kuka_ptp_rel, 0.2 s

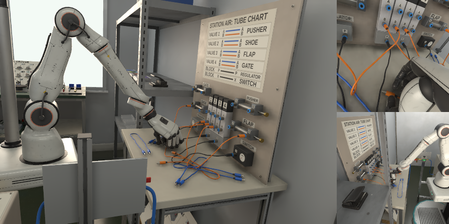R joints 1 11 131 -94 17 130, 612 -33 857, 21 20 -96, 71 -71 1, 9, tips 24 45 154, 25 89 156, 9 62 105, -14 57 94, -31 56 84. Torso joints 469. Base. Camera 74 -988 1311, 46 85 -24, 88 -46 8

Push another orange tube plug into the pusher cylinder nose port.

PTP_REL {A1 0.05, A2 -0.36, A3 0.01, A4 1.29, A5 -0.03, A6 -1.36}
GRIP(10.5)
